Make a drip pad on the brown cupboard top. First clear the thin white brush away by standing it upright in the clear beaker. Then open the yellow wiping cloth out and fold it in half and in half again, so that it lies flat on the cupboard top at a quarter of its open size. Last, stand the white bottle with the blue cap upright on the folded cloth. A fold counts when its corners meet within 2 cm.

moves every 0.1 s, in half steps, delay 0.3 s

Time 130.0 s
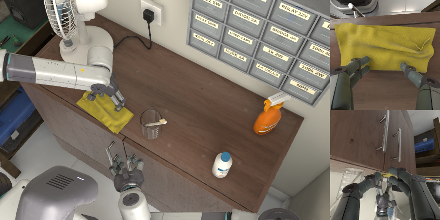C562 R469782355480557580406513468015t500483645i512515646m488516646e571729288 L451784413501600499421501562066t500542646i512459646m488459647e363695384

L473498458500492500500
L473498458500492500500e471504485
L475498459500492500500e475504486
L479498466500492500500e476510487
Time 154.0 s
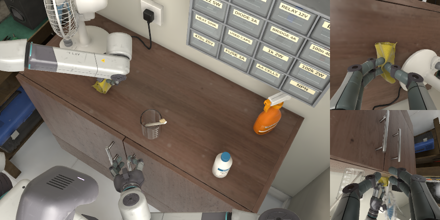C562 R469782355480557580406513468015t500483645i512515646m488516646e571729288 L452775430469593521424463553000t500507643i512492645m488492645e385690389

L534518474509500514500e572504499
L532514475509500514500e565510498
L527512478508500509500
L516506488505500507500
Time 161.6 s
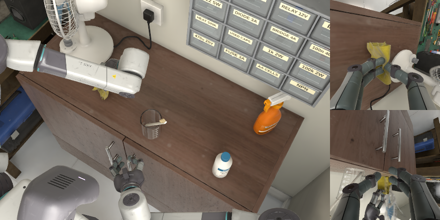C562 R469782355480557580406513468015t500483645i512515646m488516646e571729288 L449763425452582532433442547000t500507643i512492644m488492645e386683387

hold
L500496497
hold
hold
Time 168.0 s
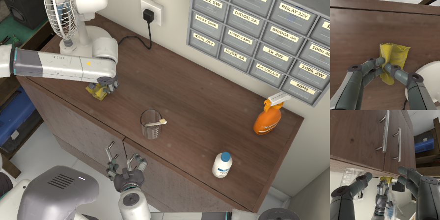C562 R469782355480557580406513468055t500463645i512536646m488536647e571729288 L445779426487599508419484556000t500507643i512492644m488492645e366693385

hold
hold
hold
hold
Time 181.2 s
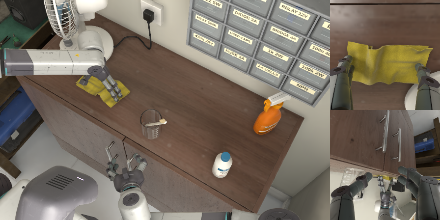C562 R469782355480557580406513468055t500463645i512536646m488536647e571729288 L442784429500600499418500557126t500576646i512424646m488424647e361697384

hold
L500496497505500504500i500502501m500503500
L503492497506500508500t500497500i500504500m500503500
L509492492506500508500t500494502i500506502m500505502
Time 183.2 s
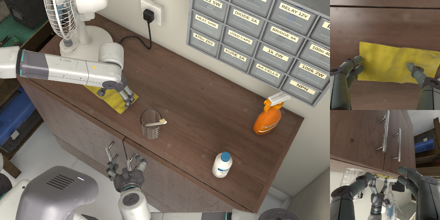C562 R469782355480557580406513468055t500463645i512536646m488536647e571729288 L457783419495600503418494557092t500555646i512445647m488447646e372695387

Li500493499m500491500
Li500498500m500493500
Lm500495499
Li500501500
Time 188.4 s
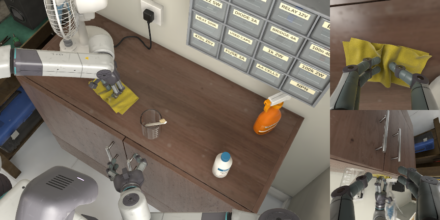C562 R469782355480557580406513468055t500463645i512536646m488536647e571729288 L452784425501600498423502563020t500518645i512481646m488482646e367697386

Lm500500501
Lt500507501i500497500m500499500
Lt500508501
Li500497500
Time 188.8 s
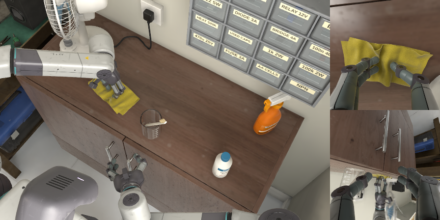C562 R469782355480557580406513468055t500463645i512536646m488536647e571729288 L452784425501600498423502563024t500520645i512479647m488479647e367697386

hold
Lt500506501i500497500m500498500
Lt500507501i500496500m500497500
hold
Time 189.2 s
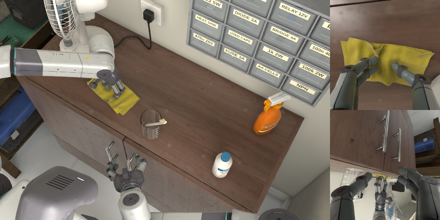C562 R469782355480557580406513468055t500463645i512536646m488536647e571729288 L452784425501600498423502563030t500524646i512477647m488478647e367697386

Lt500508500m500496500
hold
hold
Lt500506501i500498500m500496500
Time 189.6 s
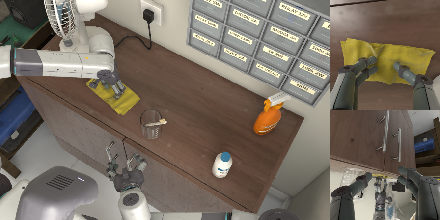C562 R469782355480557580406513468055t500463645i512536646m488536647e571729288 L452784425501600498423502563036t500528646i512473647m488476647e367697386

Li500497500
Li500496500
Li500498500
Lt500503500
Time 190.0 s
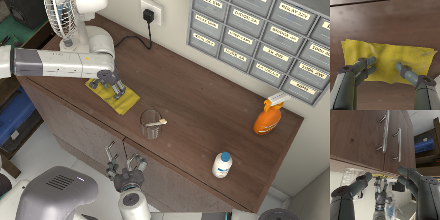C562 R469782355480557580406513468055t500463645i512536646m488536647e571729288 L452784425501600498423502563042t500532645i512473647m488472647e367697386

hold
Li500501500
Lt500499500i500503499m500502499
Li500502500m500501500
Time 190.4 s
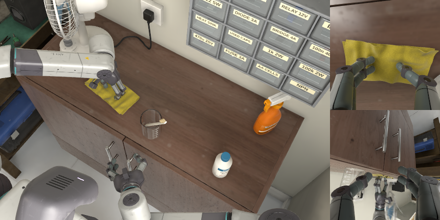C562 R469782355480557580406513468055t500463645i512536646m488536647e571729288 L452784425501600498423502563046t500533645i512470647m488471647e367697386

Li500499500m500499500
Lt500503500i500494500m500494500
Lt500504500i500493500m500494500
hold
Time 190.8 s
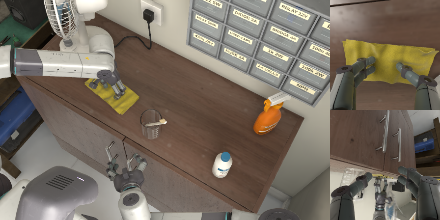C562 R469782355480557580406513468055t500463645i512536646m488536647e571729288 L452784425501600498423502563043t500532645i512472647m488472646e367697386

Lt500505501
hold
hold
Lt500504501
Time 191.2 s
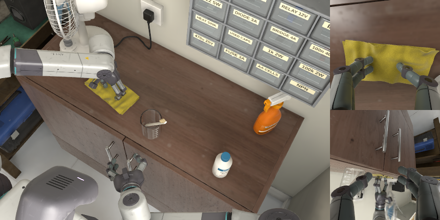C562 R469782355480557580406513468055t500463645i512536646m488536647e571729288 L452784425501600498423502563050t500534645i512466646m488466646e367697386

Lt500504501
L500496497
L500488497t500505500i500498500m500498500
L498484499t500507500i500496500m500496500
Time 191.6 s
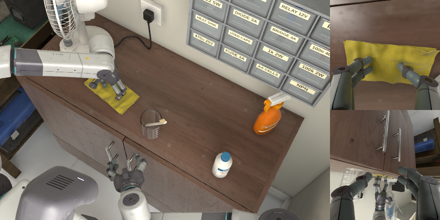C562 R469782355480557580406513468055t500463645i512536646m488536647e571729288 L452784425501600498423502563053t500536645i512465647m488466646e367697386

L500480497t500502500i500498500m500497500
L501482496t500503500i500494500m500494500
L503486497t500500499i500497500m500496500
Lt500504499i500493500m500493500
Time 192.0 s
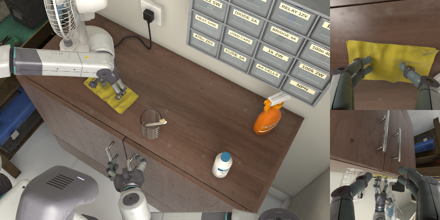C562 R469782355480557580406513468055t500463645i512536646m488536647e571729288 L452782425501600498423502563061t500542646i512463647m488464646e367696386

Lt500504500
hold
hold
hold
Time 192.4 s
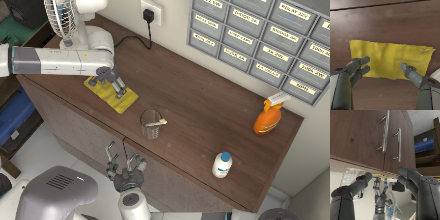C562 R469782355480557580406513468055t500463645i512536646m488536647e571729288 L452780425501600498423502563069t500544645i512458647m488458646e367696386

Lt500501500i500498500m500498500
Lt500502500
Li500498500m500498500
hold
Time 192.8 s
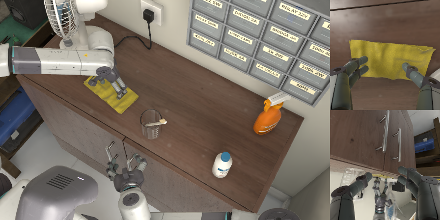C562 R469782355480557580406513468055t500463645i512536646m488536647e571729288 L452780425501600498423502563074t500546646i512455647m488455646e367696386

hold
hold
L496506502502502501500
L492514506503504503500
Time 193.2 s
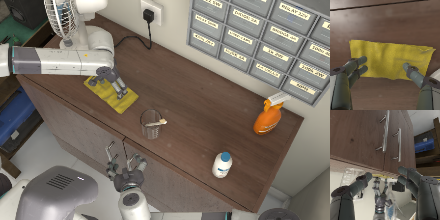C562 R469782355480557580406513468055t500463645i512536646m488536647e571729288 L452780425501600498423502563077t500548646i512453647m488454646e367696386

L493518505
L499514502
L500508500
L500502497
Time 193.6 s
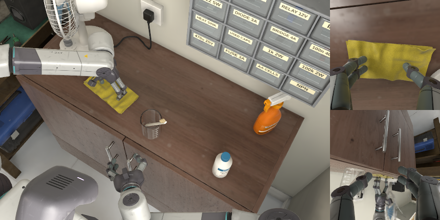C562 R469782355480557580406513468055t500463645i512536646m488536647e571729288 L451783426500600499424501565077t500548646i512453647m488454646e367697386

hold
Lt500497500i500503500m500503500
Lt500491500i500507500m500507500
Lt500482499i500513500m500514500
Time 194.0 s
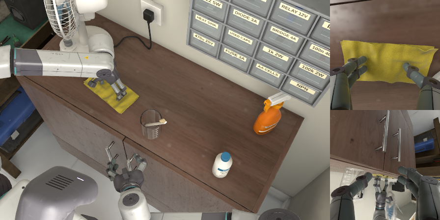C562 R469782355480557580406513468055t500463645i512536646m488536647e571729288 L451784426500600499424501565078t500548646i512453646m488453646e367697386

Lt500475496i500518498m500519498
Lt500482497i500515499
Lt500490498i500512499m500511499
Lt500497500m500506500
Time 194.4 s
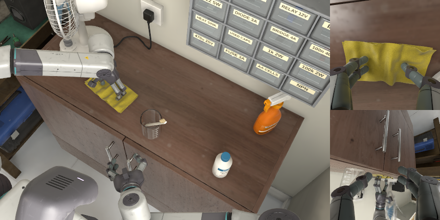C562 R469782355480557580406513468055t500463645i512536646m488536647e571729288 L451784426500600499424501565058t500537645i512461646m488462646e367697386

Lt500503501i500501500m500500501
Lt500511503i500492502m500492502
Lt500516503i500487502m500487502
Lt500515502i500487502m500486502
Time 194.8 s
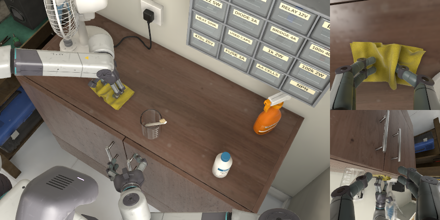C562 R469782355480557580406513468055t500463645i512536646m488536647e571729288 L451784426501600499424501565031t500523643i512474645m488475645e367697386

Lt500512501i500489501m500488501
Lt500509500i500492500m500491500
Li500494500m500493500
Lt500499500i500501500m500500501
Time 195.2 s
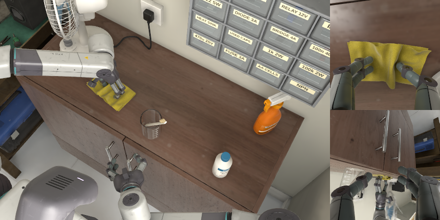C562 R469782355480557580406513468055t500463645i512536646m488536647e571729288 L451784426501600499424501565057t500538646i512464647m488464647e367697386

Lt500493500i500505500m500505500
Lt500479497i500516498m500516498
Lt500467491i500525495m500526495
Lt500467488i500528493m500528493
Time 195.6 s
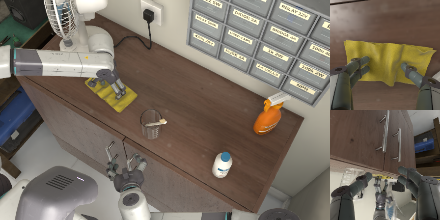C562 R469782355480557580406513468055t500463645i512536646m488536647e571729288 L451784426501600499424501565067t500543645i512459646m488459646e367697386

Lt500479493i500520495m500520495
Lt500495500i500510499m500510499
Lt500505506i500501503m500501503
Lt500507506i500498503m500498503
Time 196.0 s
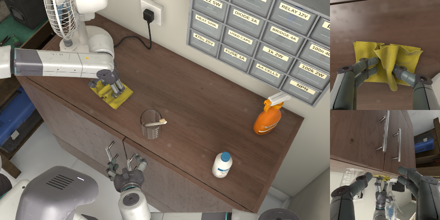C562 R469782355480557580406513468055t500463645i512536646m488536647e571729288 L451785426500600499424501565005t500508636i512486641m488486641e367697386

Lt500506505i500497503m500497503
Lt500504503
Lt500504502i500498502m500498502
hold
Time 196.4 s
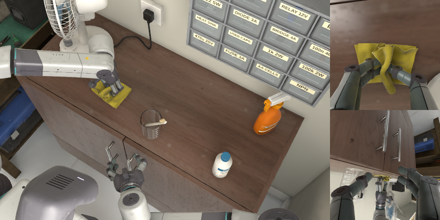C562 R469782355480557580406513468055t500463645i512536646m488536647e571729288 L451785426500600499424501565005t500511642i512489643m488489643e367697386

Li500498501m500498501
Lt500503501m500498501
Lt500501501i500499501m500499501
Lt500498500i500501500m500501500
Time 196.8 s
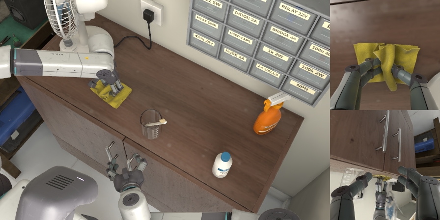C562 R469782355480557580406513468055t500463645i512536646m488536647e571729288 L451784426500600499424501565009t500514643i512488645m488488645e367697386

Lt500495499i500503499m500503499
Li500504499m500504499
Lt500496499
Li500503500m500503500
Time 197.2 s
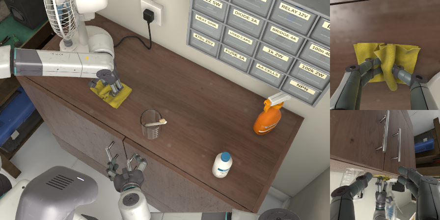C562 R469782355480557580406513468055t500463645i512536646m488536647e571729288 L451784426500600499424501565009t500514644i512488645m488488645e367697386

Lt500498500
L500496497t500498500i500502500m500502500
L500480497t500497500i500502500m500502500e503490500
L501462498t500497499i500503499e506482500
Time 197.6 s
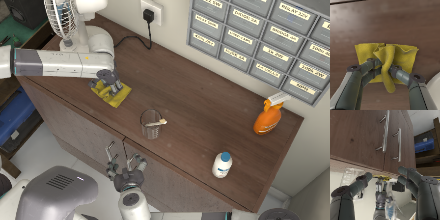C562 R469782355480557580406513468055t500463645i512536646m488536647e571729288 L451784426500600499424501565000t500509643i512492644m488492644e367697386

L504450501502492501500t500497499m500503499
L509452502502482501500t500497499i500503499
L514454505500470500500
L522452508500458500500
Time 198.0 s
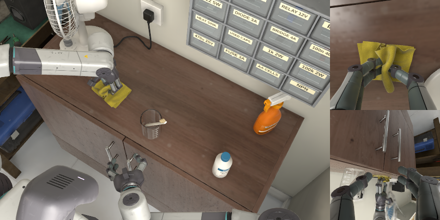C562 R469782355480557580406513468055t500463645i512536646m488536647e571729288 L451780426500600499423501564000t500508643i512493645m488493645e367694385

L526448512502446501500
L531448513500438503500i500503499e542474507
L531464516502430501500m500503499e546478508
L529484515502428501500e543488508
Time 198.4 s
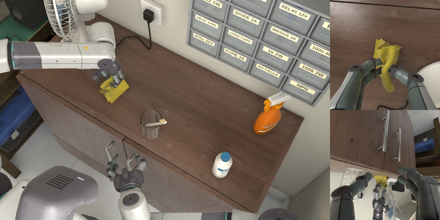C562 R469782355480557580406513468055t500463645i512536646m488536647e571729288 L454771428500600499410500543000t500508643i512493645m488493645e370692386

L528496514500426500500e539494507
L528498514500426500500
L528496514501430498500
L525496511503436500500
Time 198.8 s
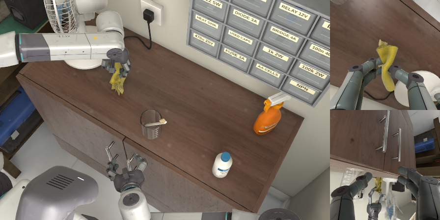C562 R469782355480557580406513468055t500463645i512536646m488536647e571729288 L461765432499600500400499495000t500508643i512493645m488493645e378688387

L519496509503448500500
L516496506500458500500e530494502
L513498503500470500500
L509496502500478500500
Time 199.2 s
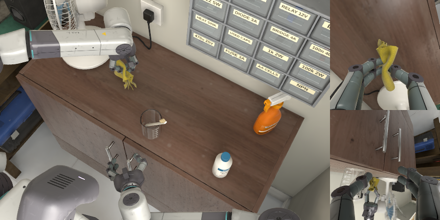C562 R469782355480557580406513468055t500463645i512536646m488536647e571729288 L466765435499600500414499448000t500508643i512493645m488493645e383688388

hold
hold
hold
hold
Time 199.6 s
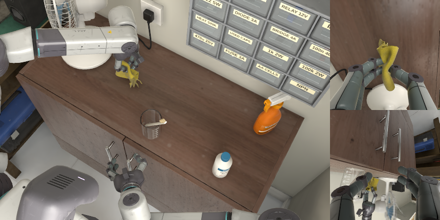C562 R469782355480557580406513468055t500463645i512536646m488536647e571729288 L468765436499600499427499432000t500508643i512493645m488493645e386687388

hold
hold
hold
hold
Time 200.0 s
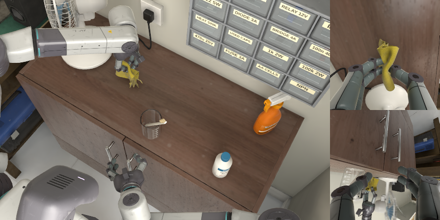C562 R469782355480557580406513468055t500463645i512536646m488536647e571729288 L468765436499600499427499432000t500508643i512493645m488493645e386687388

L488506487508498494500
L474516475515498486500
L462524464518500479500
L459528462521500476500
